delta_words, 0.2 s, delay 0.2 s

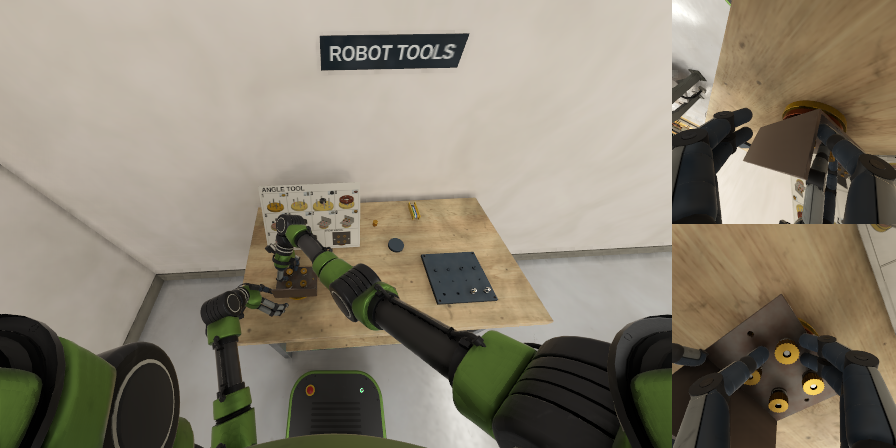R -184 817 400, 0 100 0, 44 0 90, 33, tips 0 -25 145, 12 25 146, -12 25 146. L -208 800 284, 61 77 17, -58 29 76, 69, tips 0 44 145, 12 -42 146, -12 -42 146. Base. Head 0 52. Camera 887, 0 79 62, 100 0 0

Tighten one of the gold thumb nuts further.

R away 1 close 8t500504500i500496500m500496500 L right 0 close 1t500499500i500500500m500500500 B500500500 E500500
